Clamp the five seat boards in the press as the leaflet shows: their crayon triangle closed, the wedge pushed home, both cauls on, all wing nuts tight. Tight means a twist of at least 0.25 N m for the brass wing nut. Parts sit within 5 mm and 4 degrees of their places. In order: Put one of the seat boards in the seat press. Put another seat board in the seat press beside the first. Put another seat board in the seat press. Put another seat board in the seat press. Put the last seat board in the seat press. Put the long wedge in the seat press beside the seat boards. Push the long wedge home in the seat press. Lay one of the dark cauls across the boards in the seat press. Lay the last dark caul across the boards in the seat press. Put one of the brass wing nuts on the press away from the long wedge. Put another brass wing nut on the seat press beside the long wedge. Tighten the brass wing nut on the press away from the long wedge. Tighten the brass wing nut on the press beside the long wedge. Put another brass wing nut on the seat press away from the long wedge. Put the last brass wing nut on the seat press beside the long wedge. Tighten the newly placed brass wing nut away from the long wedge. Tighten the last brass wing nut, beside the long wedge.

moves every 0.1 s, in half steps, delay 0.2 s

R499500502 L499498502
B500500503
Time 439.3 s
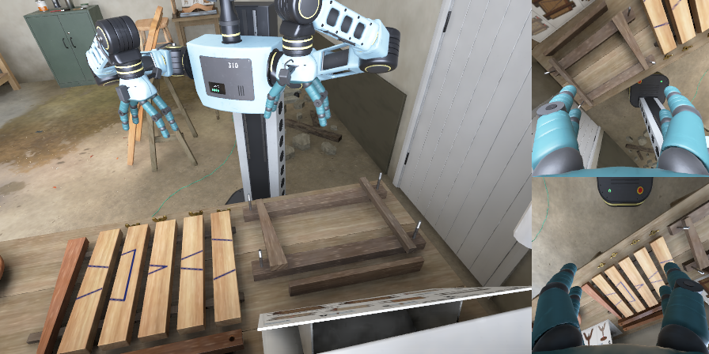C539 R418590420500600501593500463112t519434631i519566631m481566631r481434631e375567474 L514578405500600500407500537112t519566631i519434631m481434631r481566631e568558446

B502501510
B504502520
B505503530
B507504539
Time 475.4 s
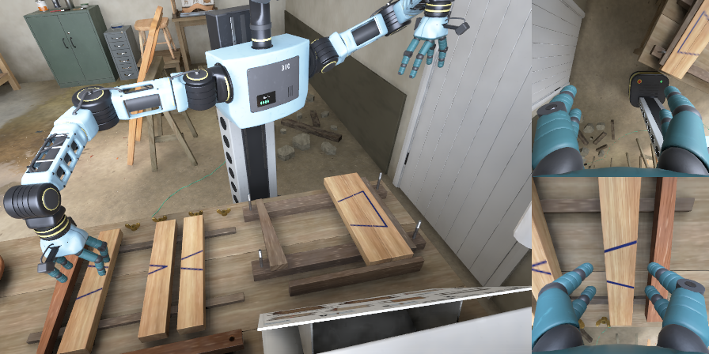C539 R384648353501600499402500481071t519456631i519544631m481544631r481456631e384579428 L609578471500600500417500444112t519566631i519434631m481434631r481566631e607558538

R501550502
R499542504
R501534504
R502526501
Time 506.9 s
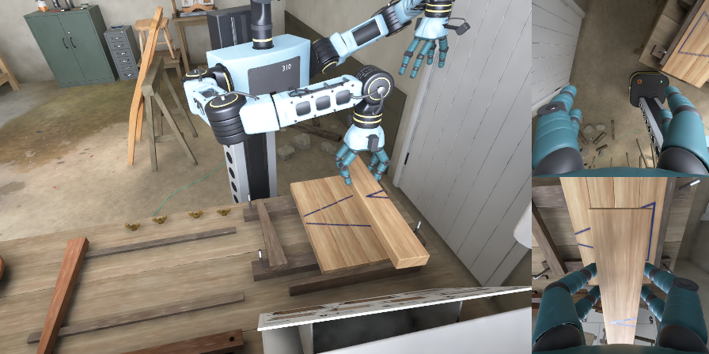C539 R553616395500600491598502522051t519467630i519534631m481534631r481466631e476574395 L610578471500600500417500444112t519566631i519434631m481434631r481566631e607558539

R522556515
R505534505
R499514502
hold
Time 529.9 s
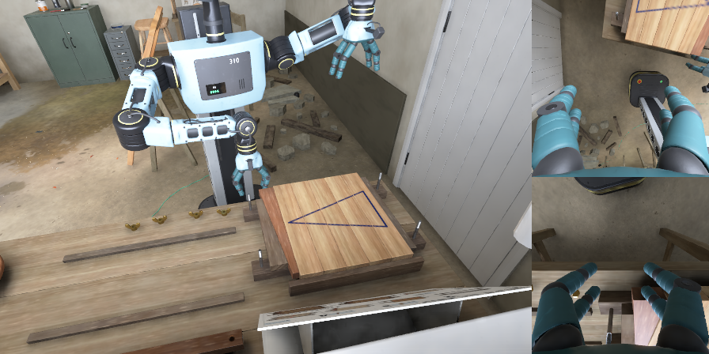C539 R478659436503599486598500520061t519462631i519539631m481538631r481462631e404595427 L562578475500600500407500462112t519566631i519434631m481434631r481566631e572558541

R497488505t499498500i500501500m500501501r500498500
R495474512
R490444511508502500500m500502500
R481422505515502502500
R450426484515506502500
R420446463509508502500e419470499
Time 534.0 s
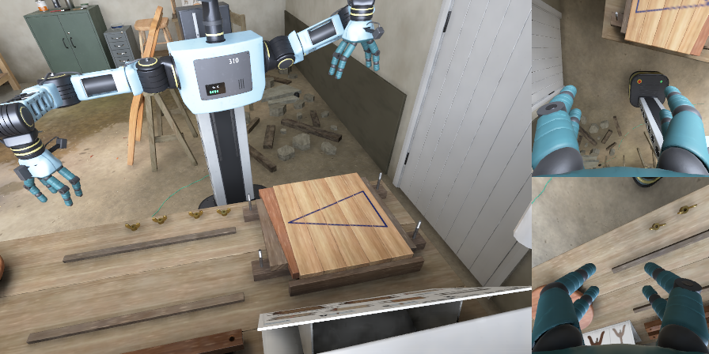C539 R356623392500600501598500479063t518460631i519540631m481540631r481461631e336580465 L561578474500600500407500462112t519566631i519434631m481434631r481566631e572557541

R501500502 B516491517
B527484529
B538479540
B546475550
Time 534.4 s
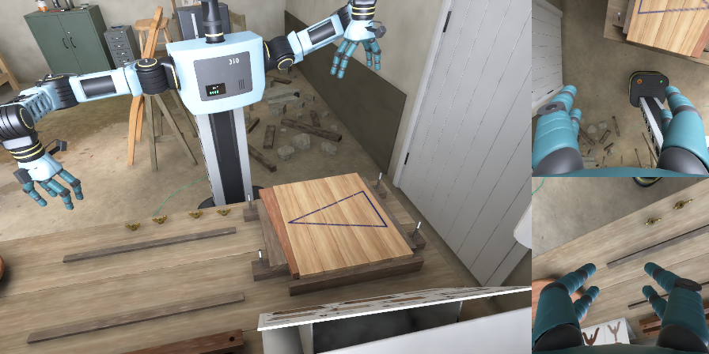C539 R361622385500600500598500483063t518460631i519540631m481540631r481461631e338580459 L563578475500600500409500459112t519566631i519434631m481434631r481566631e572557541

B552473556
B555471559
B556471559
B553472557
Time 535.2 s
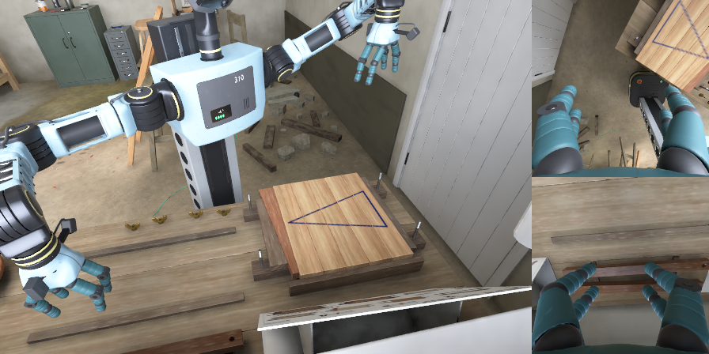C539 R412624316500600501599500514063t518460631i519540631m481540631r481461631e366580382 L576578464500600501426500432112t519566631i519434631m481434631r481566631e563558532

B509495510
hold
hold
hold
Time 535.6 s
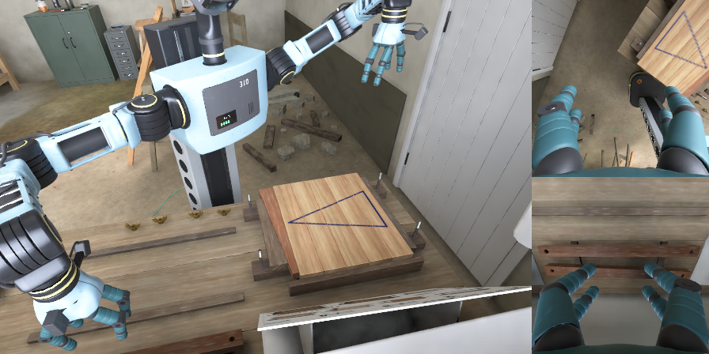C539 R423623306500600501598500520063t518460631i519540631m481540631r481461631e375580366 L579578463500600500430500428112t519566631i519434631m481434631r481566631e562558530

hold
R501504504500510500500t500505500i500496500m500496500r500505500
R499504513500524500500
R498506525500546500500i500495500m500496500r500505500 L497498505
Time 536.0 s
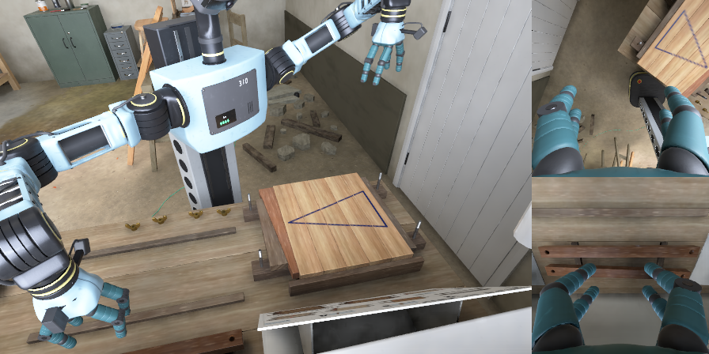C539 R423623307500600501598500520063t518460631i519540631m481540631r481461631e376580366 L579578463500600500430500428112t519566631i519434631m481434631r481566631e562557529

R498510533500564500500t500504500i500495500m500495500r500504500
R499516537500580500500r500504500
R503518536500592500500t500509499i500487498m500487498r500513498
R503518526500598500500t500503499i500496499m500496499r500504499
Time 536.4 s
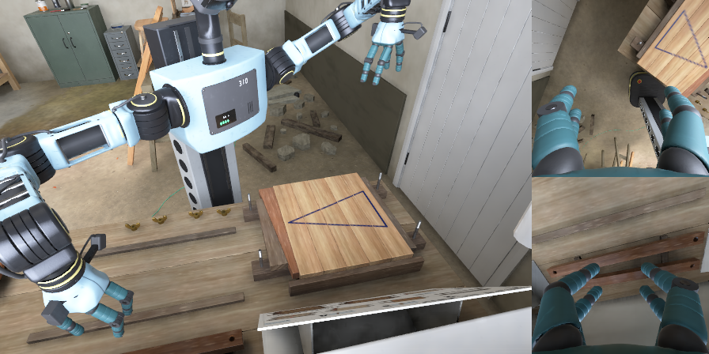C539 R423625311500600500599500490053t518466631i519535632m481535632r481466631e374579368 L578578463500600500430500428112t519566631i519434631m481434631r481566631e562557529

R503518512500602500500t500499500i500501500m500501500r500498500
R504520491500604500500r500494501
R505522472502604499500
R505522464500596500500m500501500
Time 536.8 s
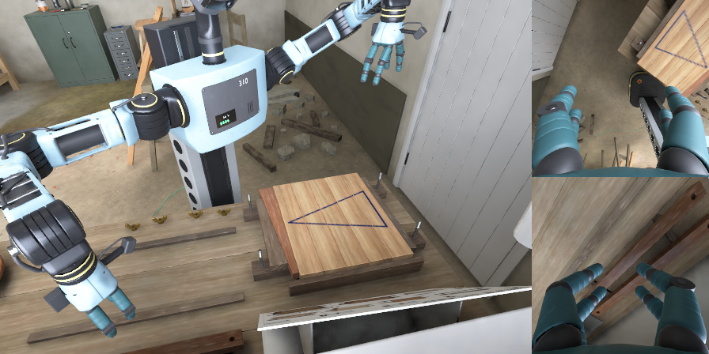C539 R424628315500600500576500435045t518469631i519530631m481531631r481470630e371579370 L578578463500600500430500428112t519566631i519434631m481434631r481566631e562557529

R503522464500584500500
R502528477498558501500
R501532487498534501500
R501524496
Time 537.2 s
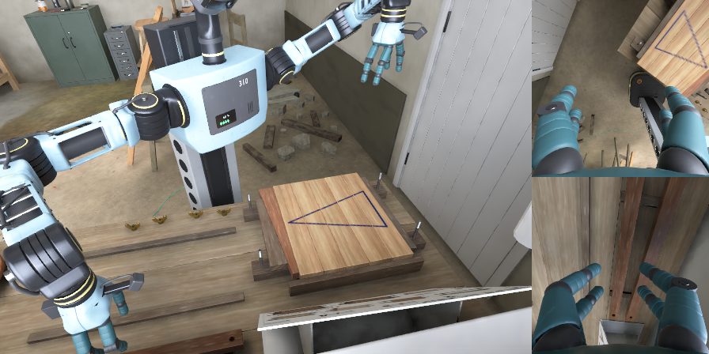C539 R425633309500600501528501404049t518467631i519533631m481533631r481467631e375580366 L578578463500600500430500428112t519566631i519434631m481434631r481566631e562557529

hold
hold
hold
hold
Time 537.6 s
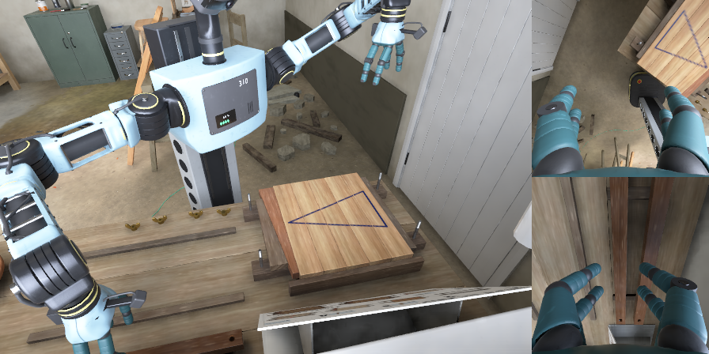C539 R425637308500600501519501402049t518467631i519533631m481533631r481467631e376581365 L578578463500600500430500428112t519566631i519434631m481434631r481566631e562557529

R499512502
R497530505499500498500
R497560505
R497582503
R498592501
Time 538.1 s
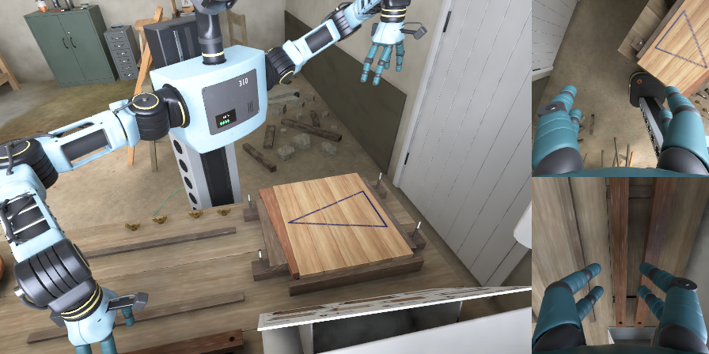C539 R425640308500600500519500402049t518467631i519533631m481533631r481467631e376581365 L578578463500600500430500428112t519566631i519434631m481434631r481566631e562557529

R498588499
R498570501
R501548502
R501532502
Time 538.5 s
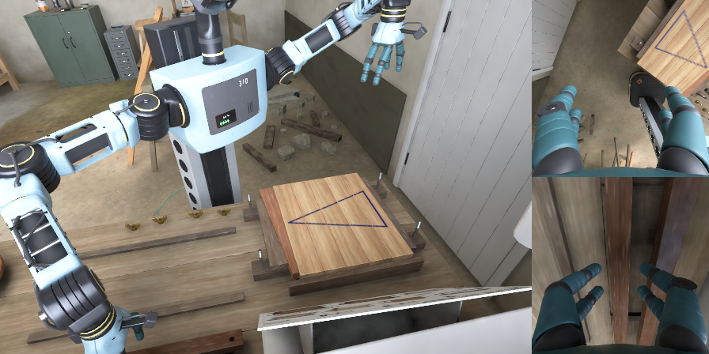C539 R425656308500600501519501402049t518467631i519533631m481533631r481467631e377582364 L578578463500600500430500428112t519566631i519434631m481434631r481566631e562557529

R501522502
hold
hold
R500500500
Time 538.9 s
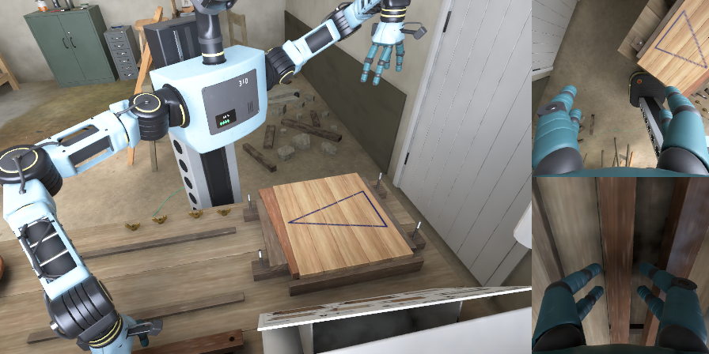C539 R425662308500600500519500402049t518467631i519533631m481533631r481467631e378584363 L578578463500600500430500428112t519566631i519434631m481434631r481566631e562557529

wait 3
Rt500506500i500494500m500494500r500506500
Rt500512500i500488500m500488500r500512500
Rt500512500i500488500m500488500r500512500
Rt500512500i500487500m500488500r500512500
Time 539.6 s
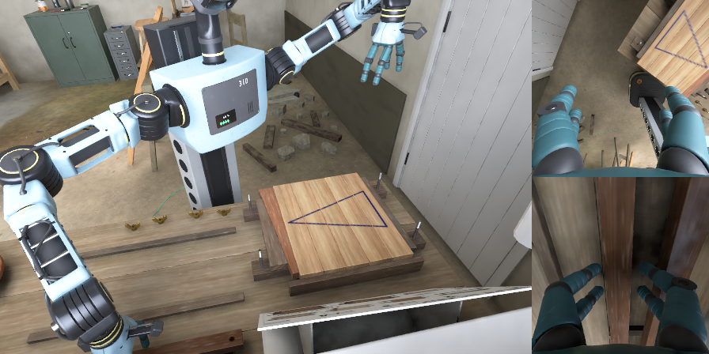C539 R425663308500600500519500402048t518468631i519532631m481532631r481468631e379584363 L578578463500600500430500428112t519566631i519434631m481434631r481566631e562557529

Rt500504499i500493498m500493498r500507498
Rt500514494i500477490m500478491r500522491
Rt500524488i500464479m500464480r500536480
Rt500526487i500462477m500462477r500539477
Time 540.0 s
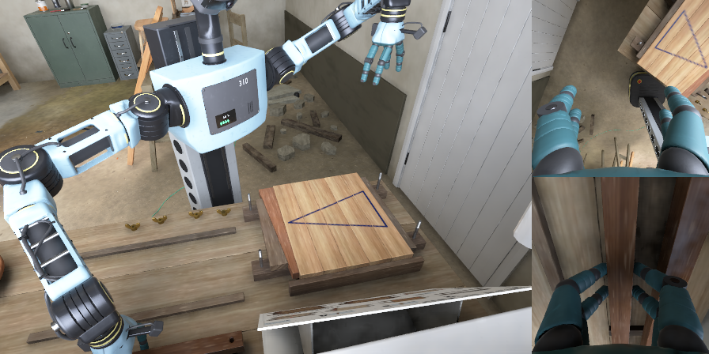C539 R425662308500600500519500402028t518478632i519522632m481522632r481477632e379584363 L578578463500600500430500428112t519566631i519434631m481434631r481566631e562557529

Ri500462477
hold
R499494502
R501482502
R501466502
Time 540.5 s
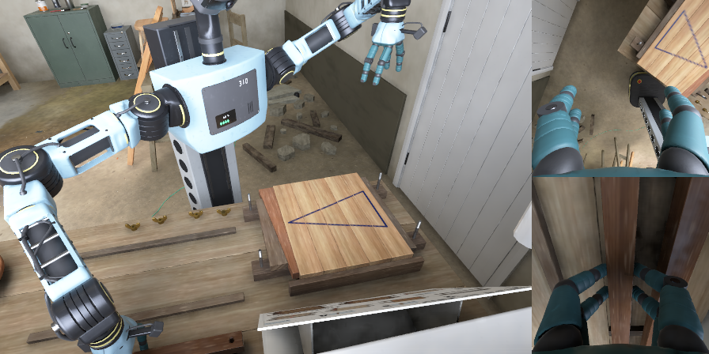C539 R425663308500600500519500402025t518479630i519521631m481520631r481479630e379584363 L578578463500600500430500428112t519566631i519434631m481434631r481566631e562557529

R503438503
R503410505
R501386504
R498376509
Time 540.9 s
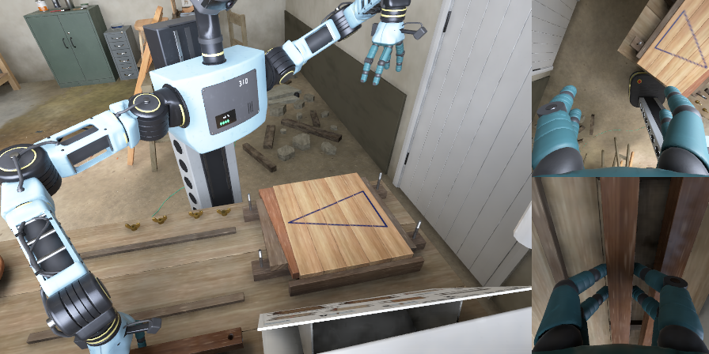C539 R425658308501600500519500402025t518479630i519521631m481520631r481479630e378583364 L578578463500600500430500428112t519566631i519434631m481434631r481566631e562557529

R492390533
R488412565e462488535
R498446596e456494545
R517472611e464494543
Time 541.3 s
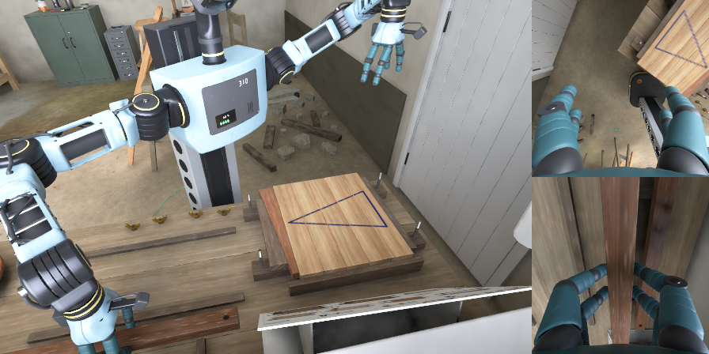C539 R425638310501600500519500402025t518479630i519521631m481520631r481479630e374580367 L578578463500600500430500428112t519566631i519434631m481434631r481566631e562557529

R552488602
R583492581
R609496562
R621500553
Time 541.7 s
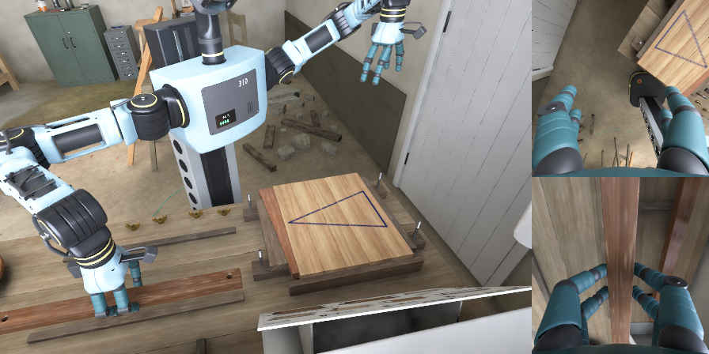C539 R428631327501600499519499402025t518479630i519521631m481520631r481479630e368578374 L578578464500600500430500428112t519566631i519434631m481434631r481566631e562558529

R623500550
R621496553
R620494553
R620496553e601518442
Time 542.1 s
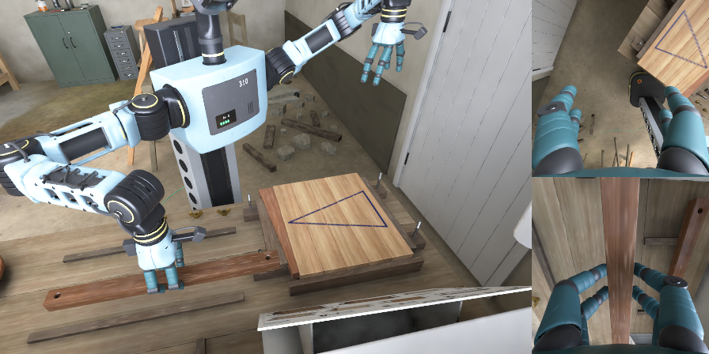C539 R448631337500600500519500402025t518479630i519521631m481520631r481479630e377581364 L579578463500600500430500428112t519566631i519434631m481434631r481566631e562558529

R621498551e609512449
R620498549
R620498549
R620498549
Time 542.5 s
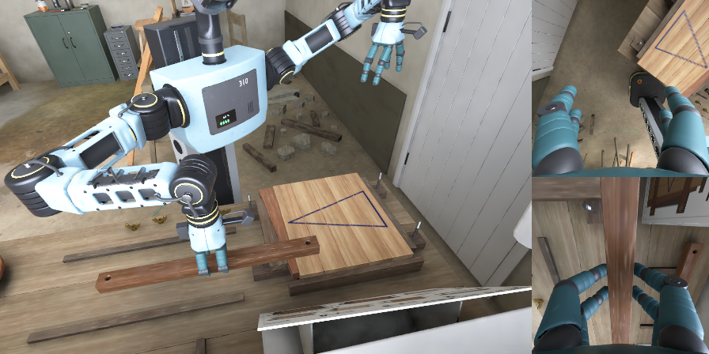C539 R470631345500600500519500402025t518479630i519521631m481520631r481479630e395584354 L578578463500600500430500428112t519566631i519434631m481434631r481566631e562557529

R618500549
R617500550
R615502550e619502504
R616502548e621496514
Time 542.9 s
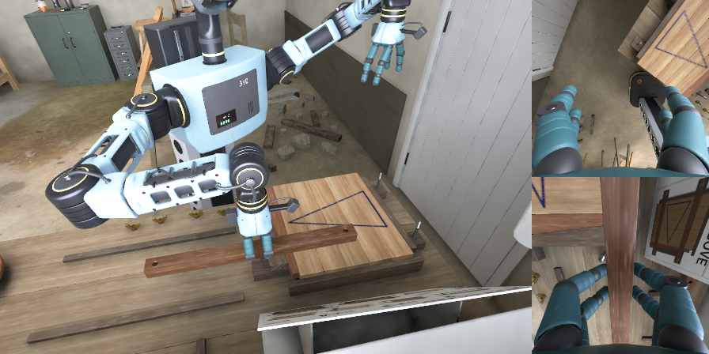C539 R491631354500600500519501402025t518479630i519521631m481520631r481479630e416587348 L579578463500600500430500428112t519566631i519434631m481434631r481566631e562557529

R618498548
R619494545
R619492545t501524489
R616496542
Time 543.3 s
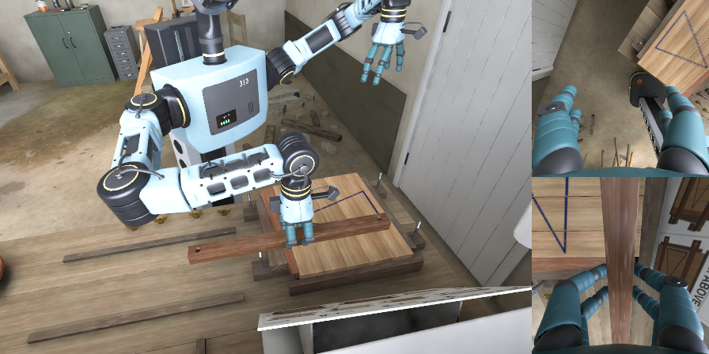C539 R513632362499600501519501402025t518479630i519521631m481520631r481479630e438587350 L579578464500600500430500428112t519566631i519434631m481434631r481566631e562558529

R606506540
R590518534
R558530524
R528536513
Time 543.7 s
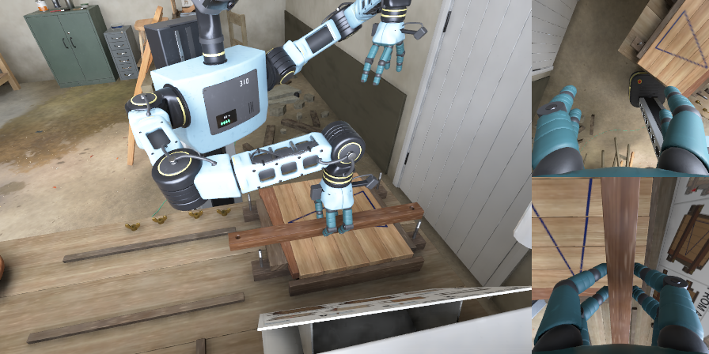C539 R534632370499600501519501402025t519479630i519521631m481520631r481479630e459586359 L579578464500600500430500428112t519566631i519434631m481434631r481566631e562558529

R507528504
hold
hold
hold
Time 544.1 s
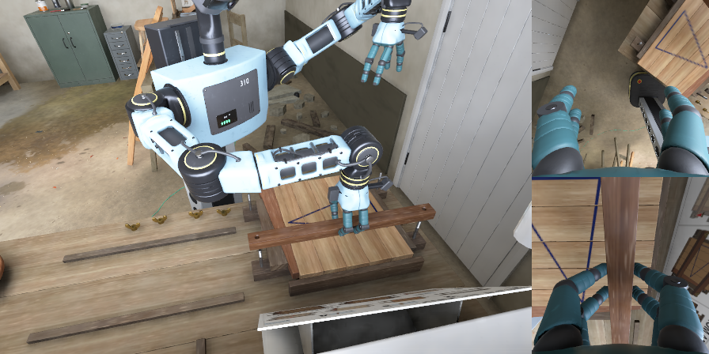C539 R542638373500600500519500402025t519479630i519521631m481520631r481479630e466588365 L579578464500600500430500428112t519566631i519434631m481434631r481566631e562558529

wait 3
R496496499
hold
R496496499
hold
hold
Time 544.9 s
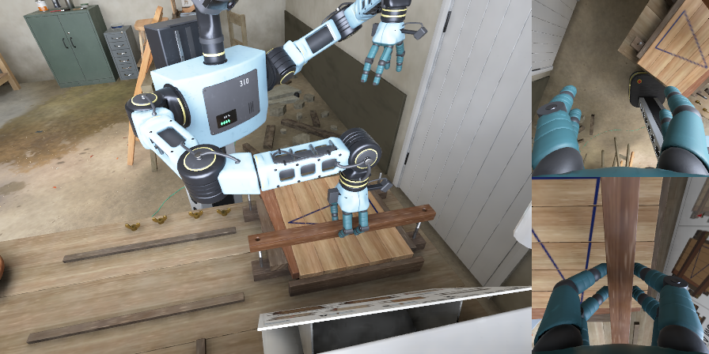C539 R542638373500600500519500402025t519479630i519521631m481520631r481479630e465588364 L579578464500600500430500428112t519566631i519434631m481434631r481566631e562558529

R500506500
R504512499501498502500
R504518499
R502520499
R500520500
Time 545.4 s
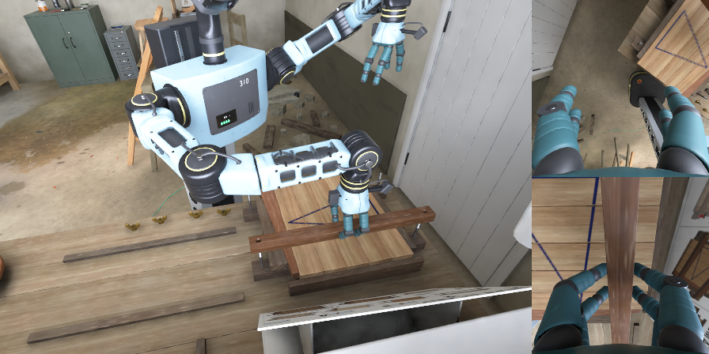C539 R542640373500600501520501402025t519479630i519521631m481520631r481479630e467589365 L579578464500600500430500428112t519566631i519434631m481434631r481566631e562558529

R498516499
hold
R498508501
hold
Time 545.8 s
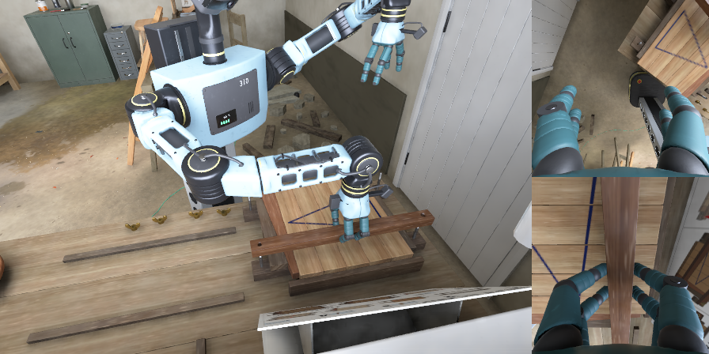C539 R542643373499600501520501402025t519479630i519521631m481520630r481479630e467590366 L578578464500600500430500428112t519566631i519434631m481434631r481566631e562557529

hold
Rt499523490m501462477
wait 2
R498500501
R498504501e502496501
R498508501
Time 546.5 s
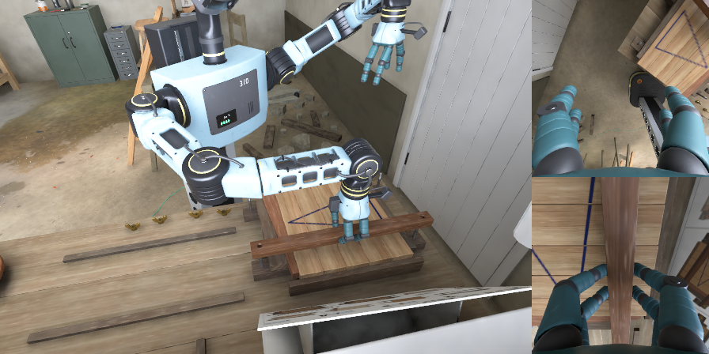C539 R543644373499600500520501402025t518479630i519521631m481520630r481479630e467591366 L579578464500600500430500428112t519566631i519434631m481434631r481566631e562558529

R498510501
R498510501
R499510502
R499510502
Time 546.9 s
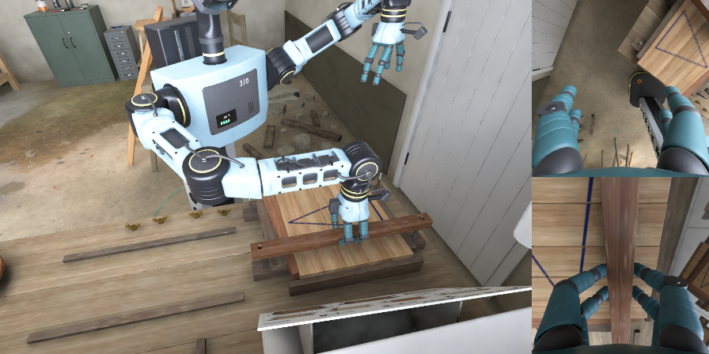C539 R543646373499600500520501402025t518479630i519521631m481520630r481479630e467591366 L579578464500600500430500428112t519566631i519434631m481434631r481566631e562558529

R499512502
R500512500
R500512500
R500512500
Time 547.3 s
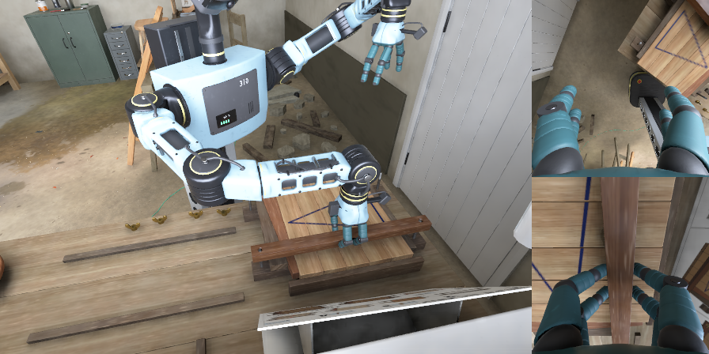C539 R543648373499600500520501402025t518479630i519521631m481520631r481479630e467592366 L579578464500600500430500428112t519566631i519434631m481434631r481566631e562558529

R500516500
R500512500
R500508500
hold
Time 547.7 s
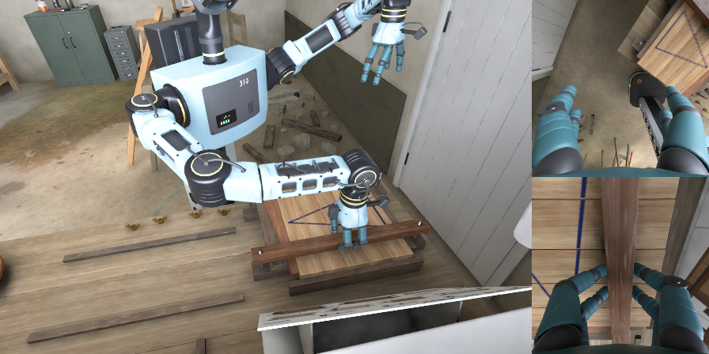C539 R543650373499600500520501402025t518479630i519520631m481520630r481479630e467593366 L579578464500600500430500428112t519566631i519434631m481434631r481566631e562558529

R500502500
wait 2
R500498500t500512496i500479491m500479491r500521491
R500494500t500501500i500501500m500501500r500501500
R498492501t500498500i500502500m500502500r500498500
R499488502t500496500i500504500m500504500r500496500
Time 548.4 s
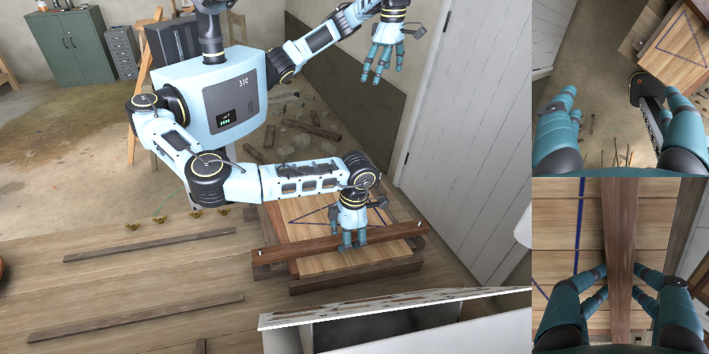C539 R543651373499600500520500402026t518479630i519521631m481520630r481478631e467593367 L579578464500600500430500428112t519566631i519434631m481434631r481566631e562557529

R498484501i500503500m500503500
R498476501
R494448500499500498500i500503500m500503500r500498500
R484422496t500499500m500503500r500498500
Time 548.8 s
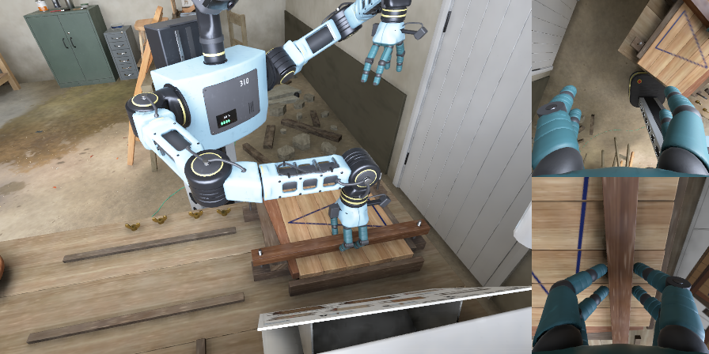C539 R543649373499600500520500402034t518475630i519525631m481524631r481475631e467593366 L579578464500600500430500428112t519566631i519434631m481434631r481566631e562557529

R450428482t501498501e457472462
R413456467498502501500i500502500e423484444
R385482456e398496436
R376494452e385500441
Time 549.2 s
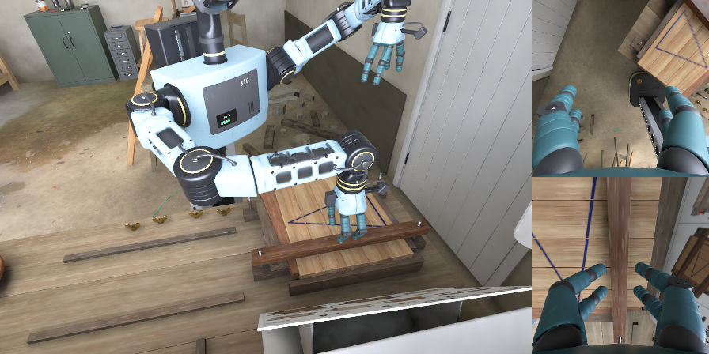C539 R538638371501600500520499402038t518473631i519527631m481527631r481473631e464589363 L579578464500600500430500428112t519566631i519434631m481434631r481566631e562557529

R374498453m500501500
R374500455
R373502457501502502500
R371502459
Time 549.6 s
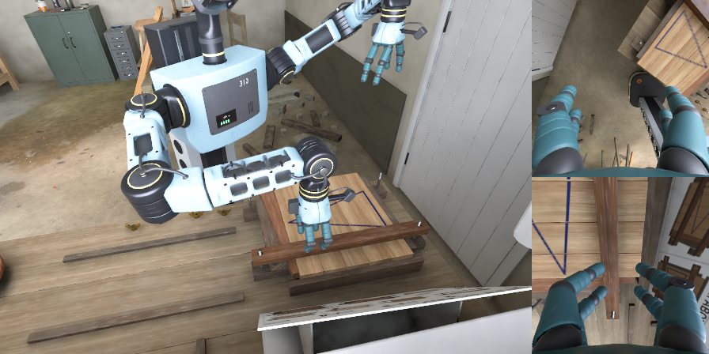C539 R514637362501600499519498402039t519472631i519528631m481528631r481473631e439588351 L579578464500600500430500428112t519566631i519434631m481434631r481566631e562558530

R373502457
R374500455501502504500
R374500453
R373502451
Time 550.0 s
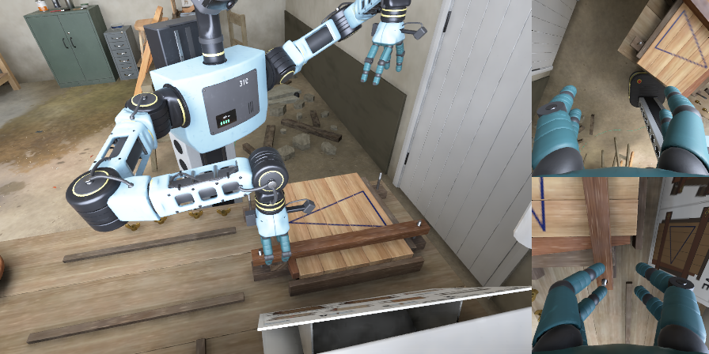C539 R495637355502600498518498402040t519472631i519528631m481528631r481473631e421588348 L579578464500600500430500428112t519566631i519434631m481434631r481566631e562558529

R375502450501502502500
R379502449
R379500449501502502500
R377498448
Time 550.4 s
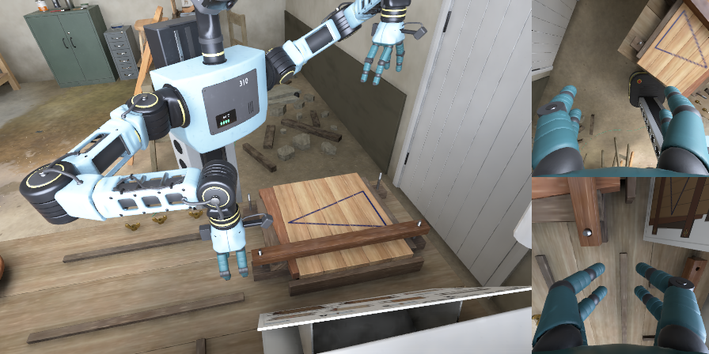C539 R473637346501600499517498402040t519472631i519528631m481528631r481473631e399587352 L579578464500600500430500428112t519566631i519434631m481434631r481566631e562558529

R373498451501502502500
R372500455
R377502458
R381502457e437482560
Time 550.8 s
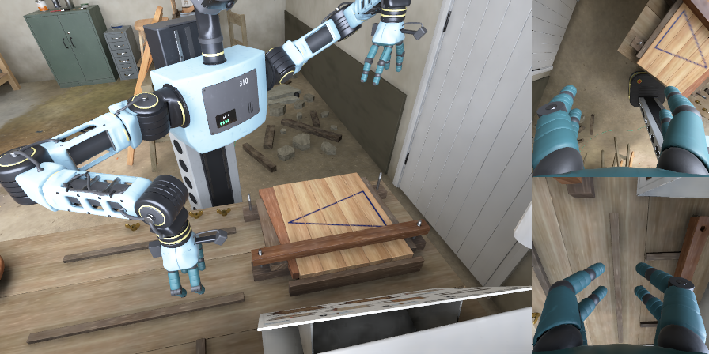C539 R452637337501600499516499401040t519472631i519528631m481528631r481473631e381582361 L578578463500600500430500428112t519566631i519434631m481434631r481566631e562557529

R383498450498502501500e450490554
R389496440e466492542
R417500419
R448504398501502502500
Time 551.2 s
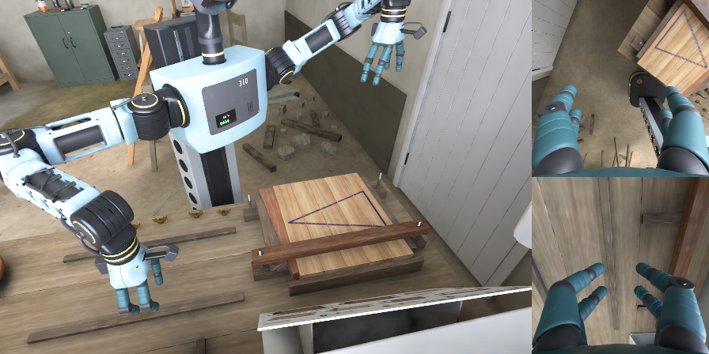C539 R430637329502600499516499401040t519472631i519528631m481528631r481473631e369578373 L578578463500600500430500428112t519566631i519434631m481434631r481566631e562557529

R489512381
R515520378
R526532388
R526540404
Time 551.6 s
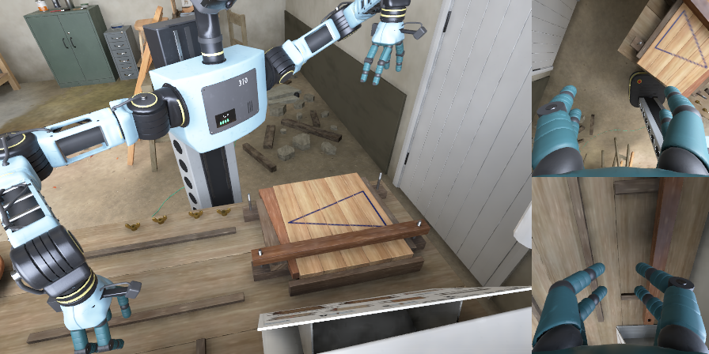C539 R422638310501600500515500401040t519472631i519528631m481528631r481473631e371579370 L578578463500600500430500428112t519566631i519434631m481434631r481566631e562557529

R520540427
R513530449
R507518473
hold
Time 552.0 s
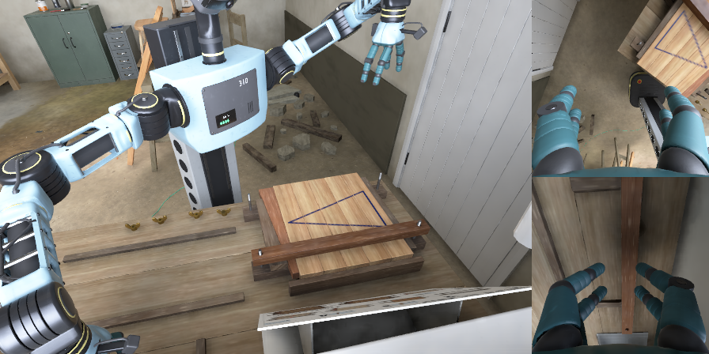C539 R425645294501600500515500401040t519472631i519528631m481528631r481473631e384584359 L578578463500600500430500428112t519566631i519434631m481434631r481566631e562557529

hold
R502498501
hold
hold
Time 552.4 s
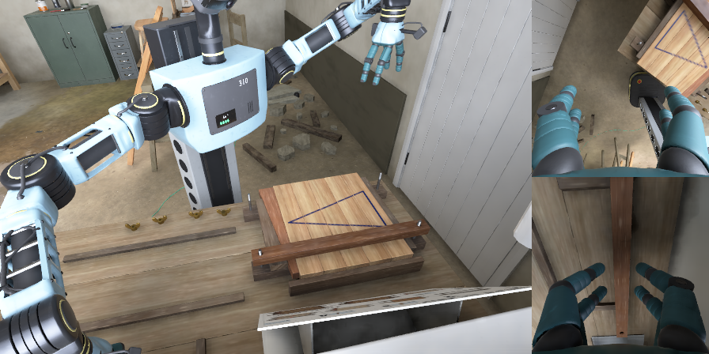C539 R426647291501600499515499401040t519472631i519528631m481528631r481473631e388585357 L578578463500600500430500428112t519566631i519434631m481434631r481566631e562557529

hold
hold
R503498503
hold
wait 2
